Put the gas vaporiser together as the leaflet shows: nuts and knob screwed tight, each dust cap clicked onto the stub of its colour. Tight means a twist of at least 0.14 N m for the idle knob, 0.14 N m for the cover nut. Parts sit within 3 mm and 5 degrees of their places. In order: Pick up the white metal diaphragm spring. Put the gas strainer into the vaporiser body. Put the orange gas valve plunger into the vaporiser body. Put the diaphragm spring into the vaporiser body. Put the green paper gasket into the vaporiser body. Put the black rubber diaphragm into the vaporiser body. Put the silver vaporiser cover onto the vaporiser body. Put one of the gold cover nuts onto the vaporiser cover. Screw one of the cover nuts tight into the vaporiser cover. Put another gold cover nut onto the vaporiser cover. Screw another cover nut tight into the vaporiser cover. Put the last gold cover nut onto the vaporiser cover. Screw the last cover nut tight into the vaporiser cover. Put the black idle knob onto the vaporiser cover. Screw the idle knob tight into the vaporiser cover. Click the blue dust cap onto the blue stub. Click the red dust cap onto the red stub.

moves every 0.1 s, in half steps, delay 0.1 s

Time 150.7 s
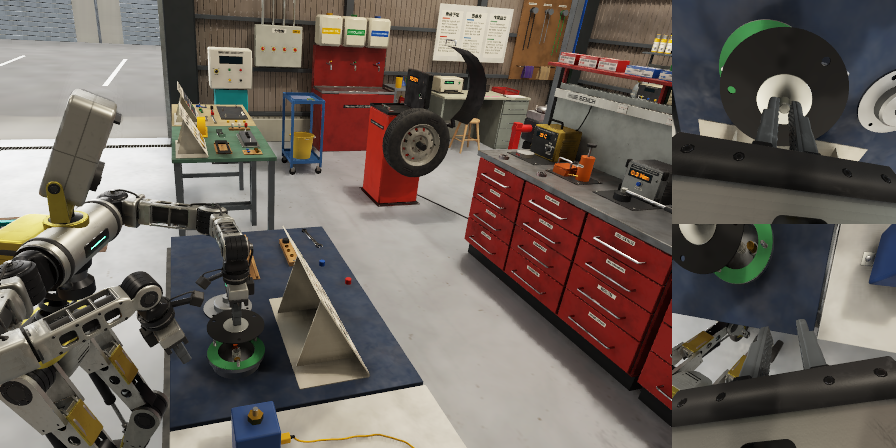C524 R426679463521593530561512422029e360641400 L446692510500600500470500595013e416648577

L504520476
L501514493
L499504498500500500500
L500500500
hold
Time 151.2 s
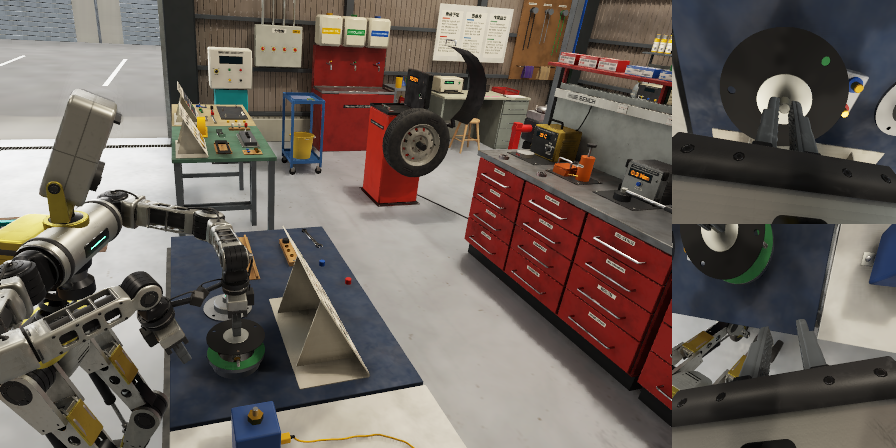C524 R426679463521593530561512422029e360641400 L447695505500600500473500596013e415649570

hold
L500504500
L500510500
L500516500
L501518502
L501520502
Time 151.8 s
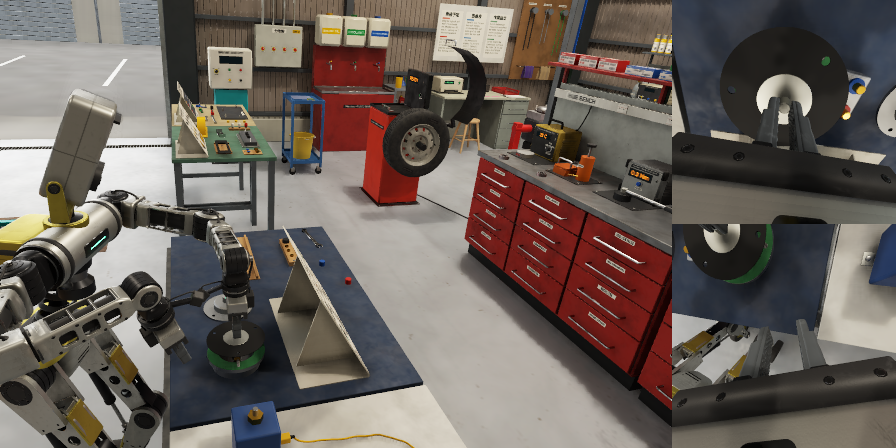C524 R426679463521593530561512422029e360641400 L447697505500600500473500596013e415650570

L501522502
L499516503
L499510503
hold
hold
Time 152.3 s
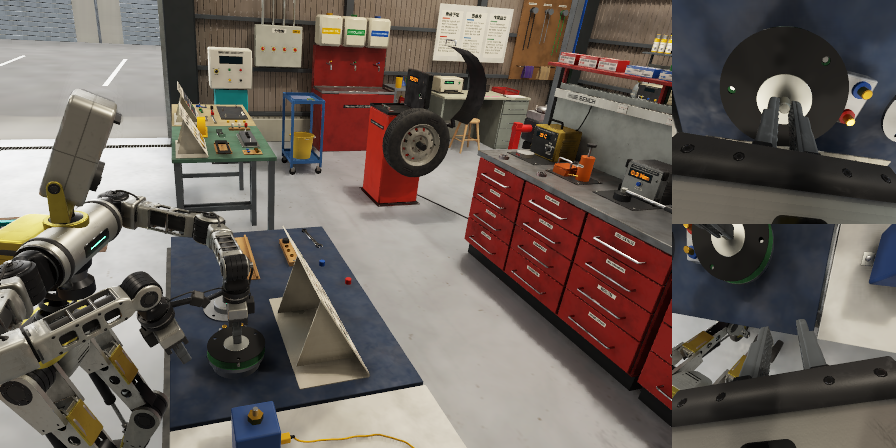C524 R426679463521593530561512422029e360641400 L447701506500600500473500596013e415653570

hold
hold
L499500498
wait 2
L500502500
L500504500
L500506500
L500506500
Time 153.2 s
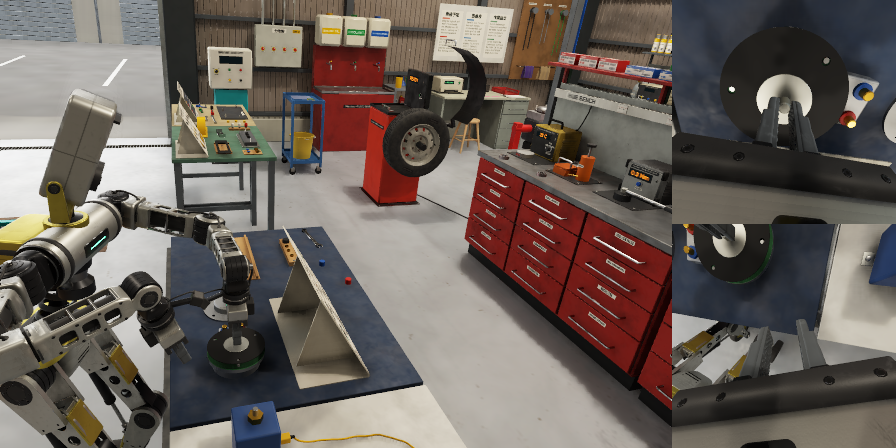C524 R426679463521593530561512422029e360641400 L447702506500600500473500596013e415653570

L501504502
L500504500
L500506500
L502506499
L502504499
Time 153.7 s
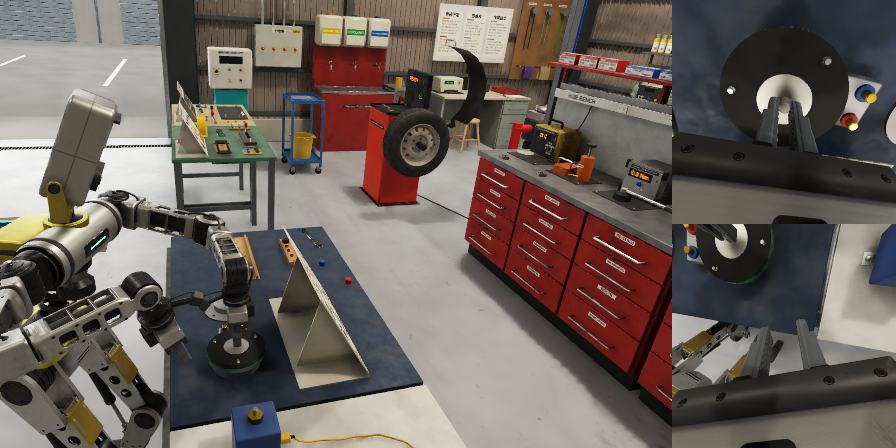C524 R426679463521593530561512422029e360641400 L447704506500600500473500596013e415654570

L499504498
L499506498
L500506500
L500506500
L498504501
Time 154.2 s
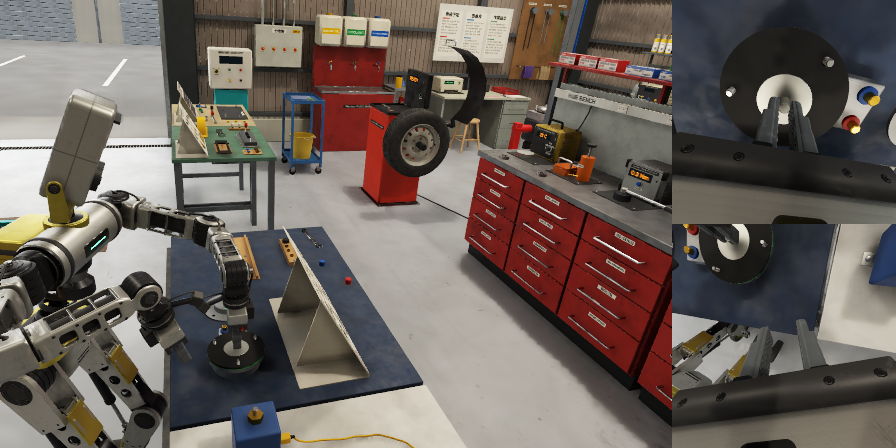C524 R426679463521593530561512422029e360641400 L447705505500600500473500596013e415655570

L498504501
L500504500
L500504500
L500504500
hold
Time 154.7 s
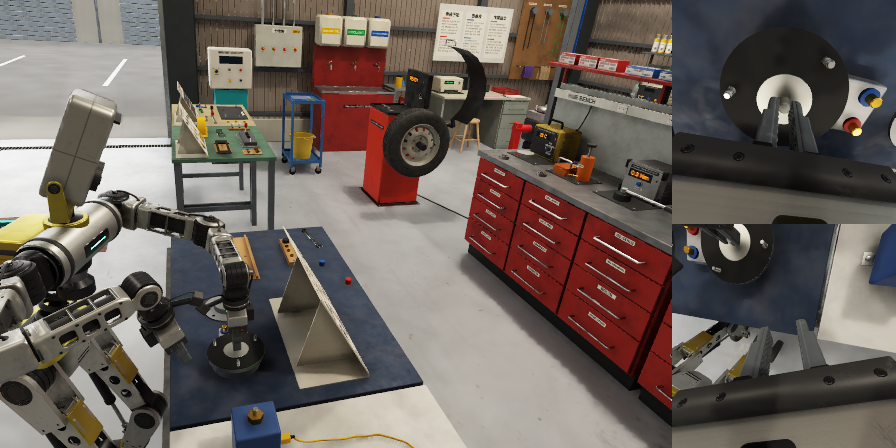C524 R426679463521593530561512422029e360641400 L446706505500600500473500596013e415655570

hold
L500504500500500500517
L500500500
L500484500
L500464500500500500520
L499448507500502500500
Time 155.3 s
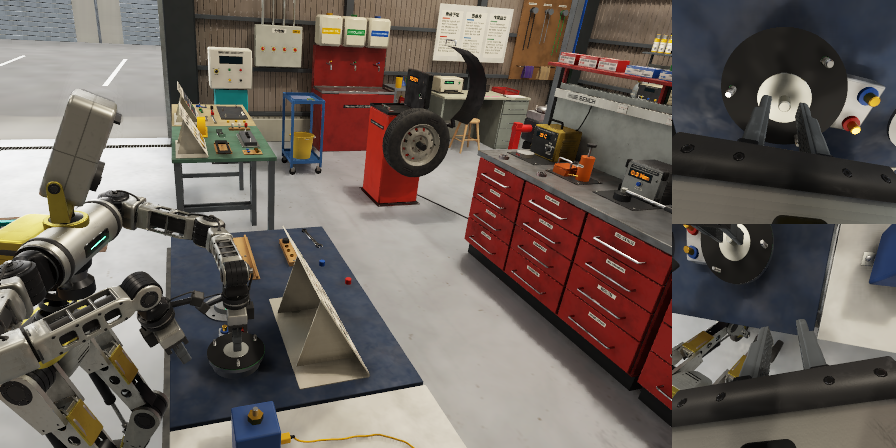C524 R426679463521593530561512422029e360641400 L446704505500600500473500596045e415655570

L496442515500504500500e505468515
L489456537500514500500e507474541
L481478556500524500500
L480494571501528502500
L478496576501530502500
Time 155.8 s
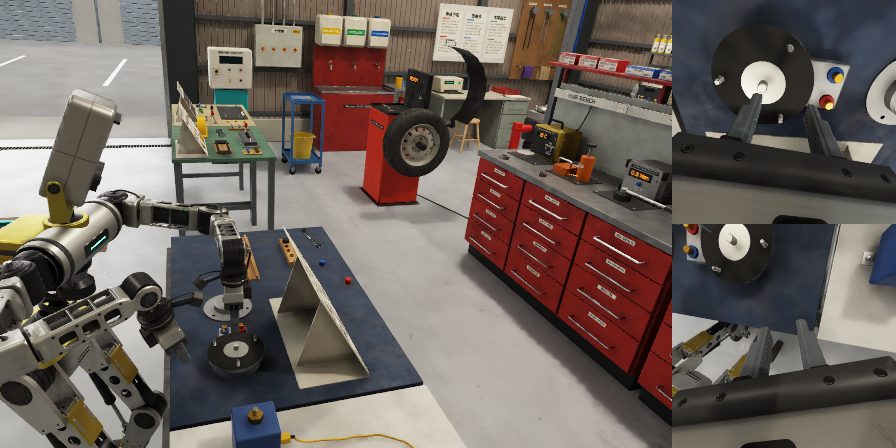C524 R426679463521593531561512422029e360641400 L444694515501600500485500599050e416649579

L477498579501530502500
L477498579500530500500
L474498578500530500500
L473498576501530502500
L475500575501530502500
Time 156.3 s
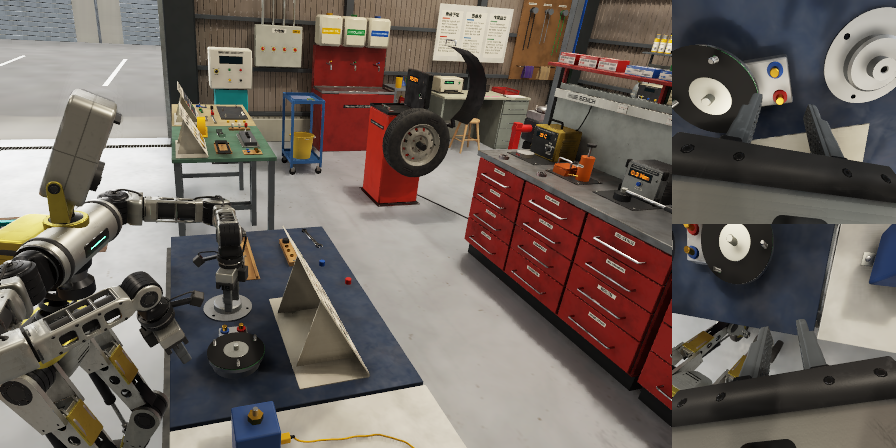C524 R426679463521593531561512422029e360641400 L437693536501600500514500599050e414651601

L479500573501530502500
L480498575501528502500
L480498577501528502500e463492572
L480500577500530500500
L481504574500528500500
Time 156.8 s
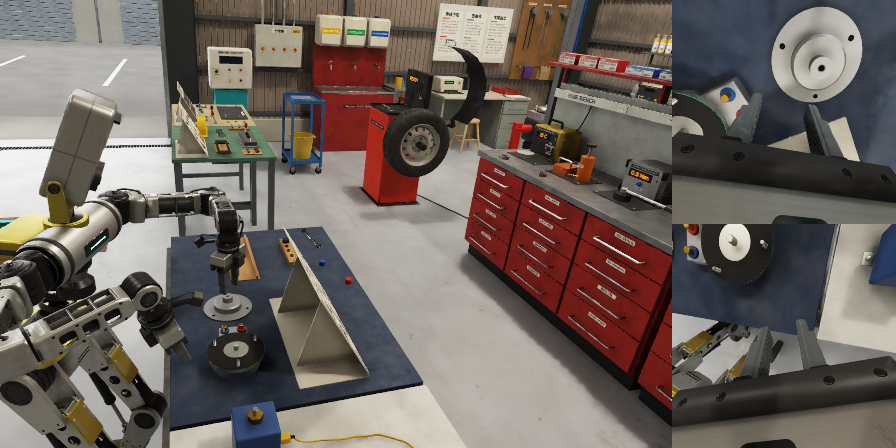C524 R426679463521593531561512422029e360641400 L431693556500600500540500592050e406652620

L482518563501522502500
L485532546501516502500
L493540526500510500500
L498538510
L501524502
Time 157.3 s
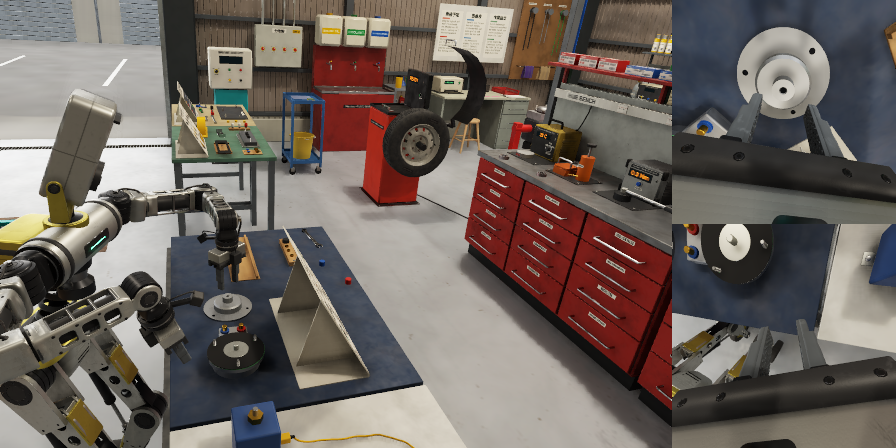C524 R426679463521593530561512422029e360641400 L428700569500600499555501584050e396654633

hold
hold
hold
L499502498500500500494
L499508498
L499512498
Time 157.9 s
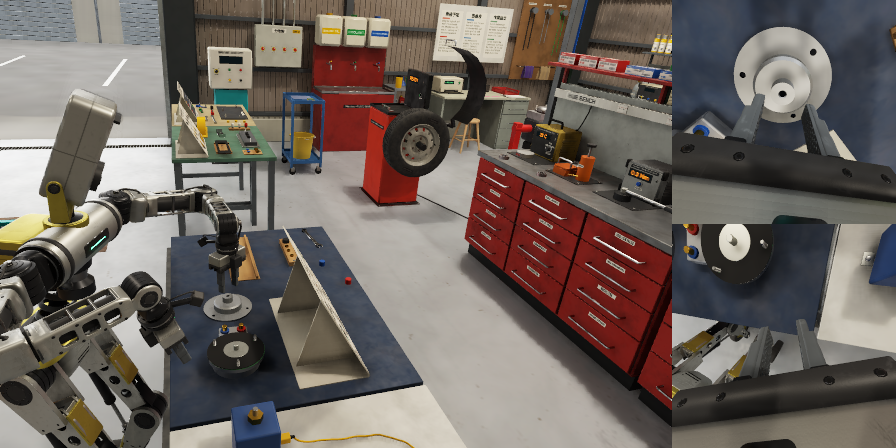C524 R426679463521593530561512422029e360641400 L428702569500600500554500584044e395655633

L499512498
L500512500
L498512501
L498512501
L499512498
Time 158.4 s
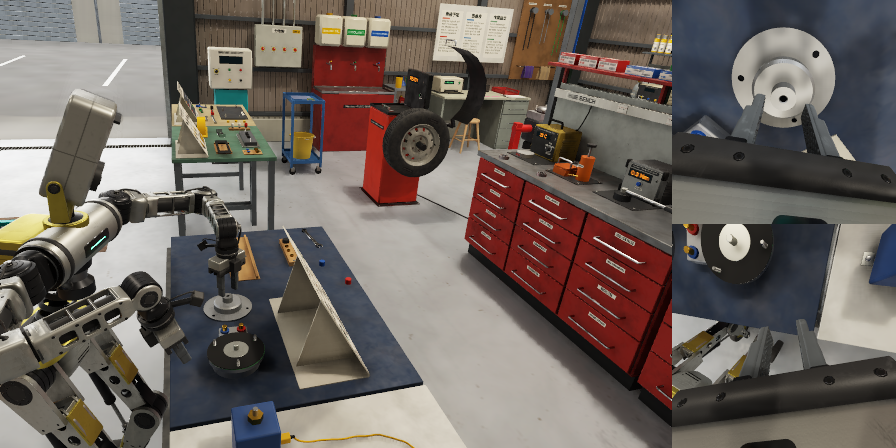C524 R426679463521593530561512422029e360641400 L428705569500600500554500584044e395656633

L499512498
L497510499
L497510499
L499512498
L500512500
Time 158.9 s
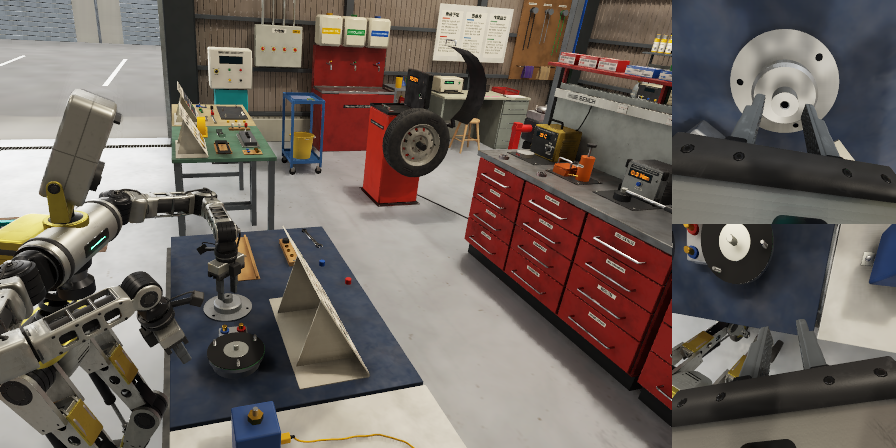C524 R426679463521593530561512422029e360641400 L427709568500600500554500584044e395658633

L500512500
L500512500
L499512498
L500508500
L500504500
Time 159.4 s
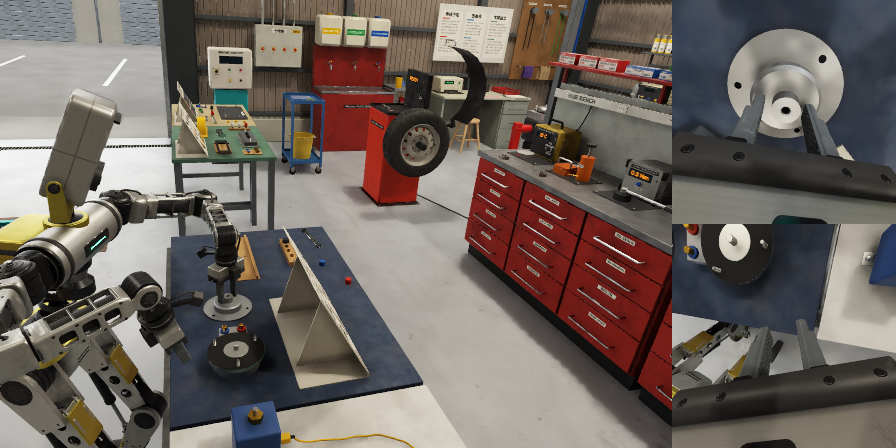C524 R426679463521593530561512422029e360641400 L427712568500600500554500584044e395659633

hold
hold
L500500500500500500460
L500500500500500500460
L500500500500500500460
L500500500500500500490
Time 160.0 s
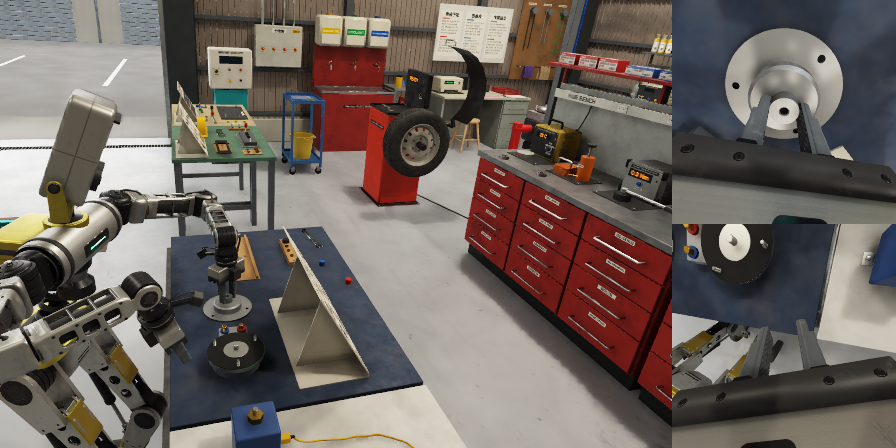C524 R426679463521593530561512422029e360641400 L427712568500600500554500584032e395659633

L500500500500500500490
L500500500500500500490
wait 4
L500486500
L500472500
L500452500
L499438498
L502434499
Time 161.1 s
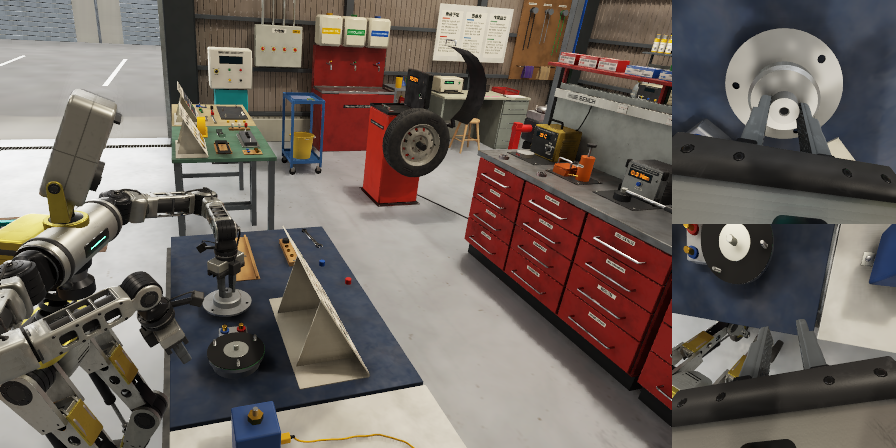C524 R426679463521593530561512422029e360641400 L427705568500600500554500584031e395657633

L504438498
L504446491500498500500
L505454479500494500500
L510468466500486500500e526482471
L515482454500480500500e533486459
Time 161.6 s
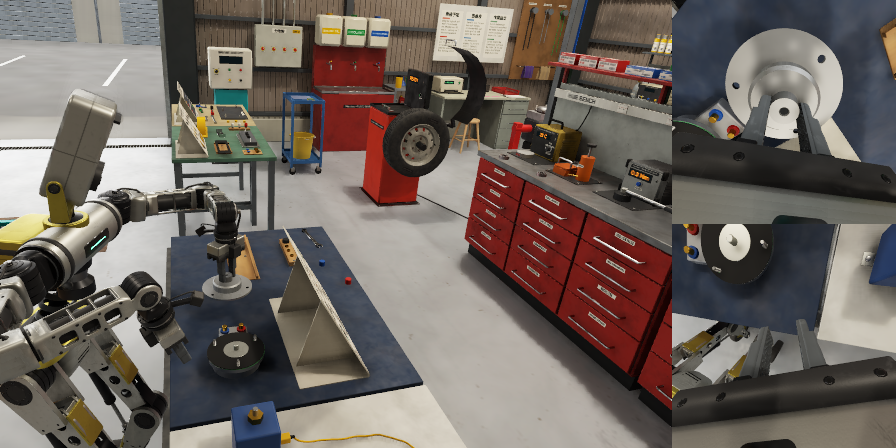C524 R426679463521593530561512422029e360641400 L428691565500600500552500586031e398651630

L520492445500478500500e535492453
L519496439500476500500
L520496436500476500500
L517498436500476500500
L518498437499476498500
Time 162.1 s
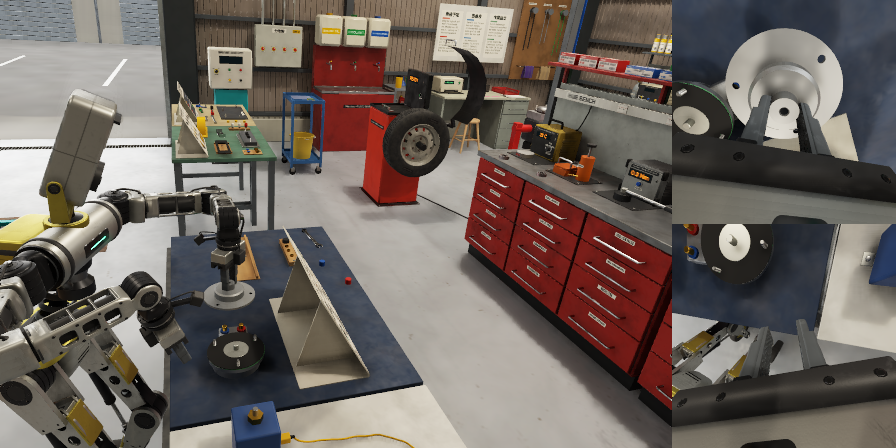C524 R426679463521593530561512422029e360641400 L433689550499600500532500595031e407649617

L516498438499476498500
L516498438500478500500
L517498436500478500500
L516498438499476498500
L515496441499476498500
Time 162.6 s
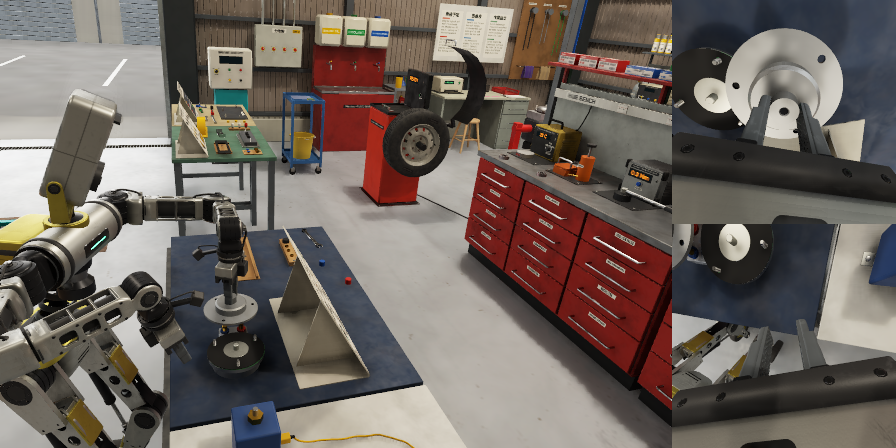C524 R426679463521593530561512422029e360641400 L438689533499600500510500599031e414649601

L518496442500476500500
L521498440500476500500
L522498437500478500500
L520498436499478498500
L518500437499476498500
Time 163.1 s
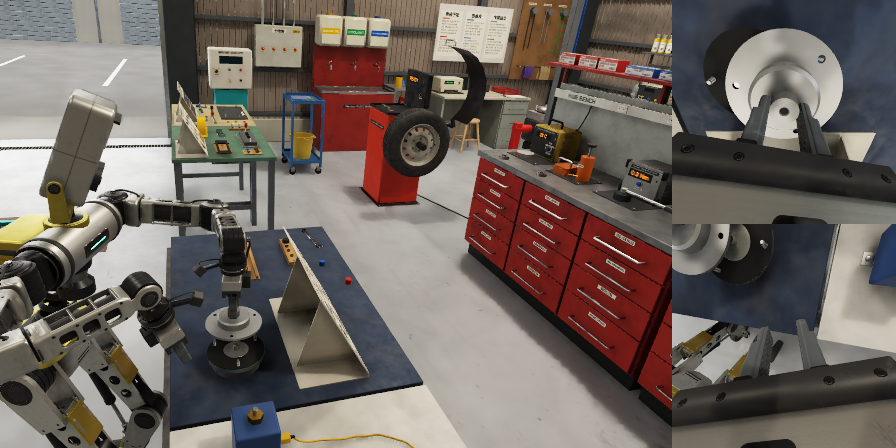C524 R426679463521593530561512422029e360641400 L443689516499600500488500599031e416648584

L516502443500478500500
L513506460500484500500
L507510479499492498500
L503508492e500494496
Le500492500
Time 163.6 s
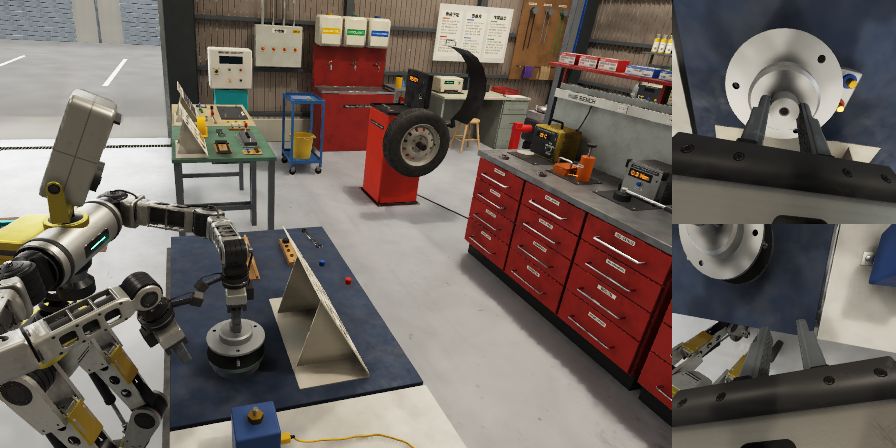C524 R426679463521593530561512422029e360641400 L446691505500600500474500596031e415647570

hold
hold
L498502501
L498508501500498500500
L498514501
L500516500
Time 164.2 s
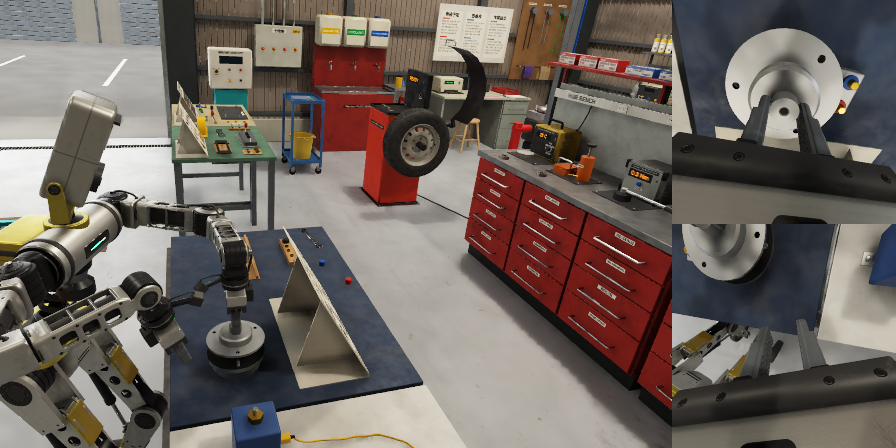C524 R426679463521593530561512422029e360641400 L446692505500600500473500596031e415647570

L500512500
L500508500
L500504500
hold
hold
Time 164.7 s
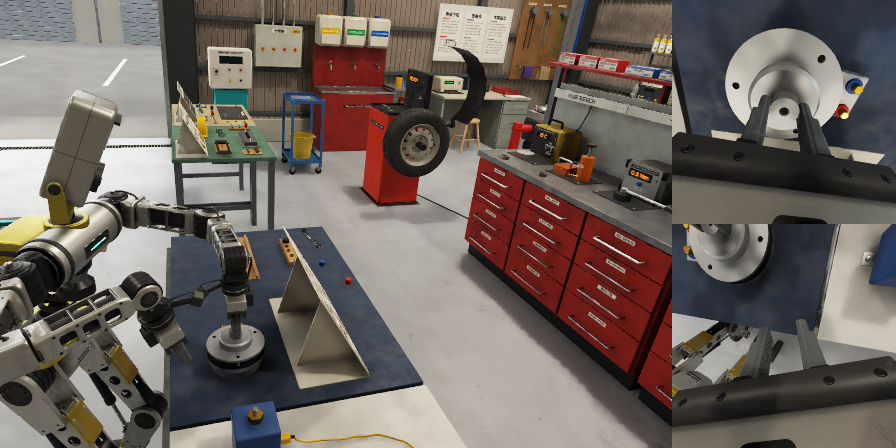C524 R426679463521593530561512422029e360641400 L446695505500600500473500596031e415649570

hold
L498498501
L498500501
L499502503
L499504503
hold
L500504500
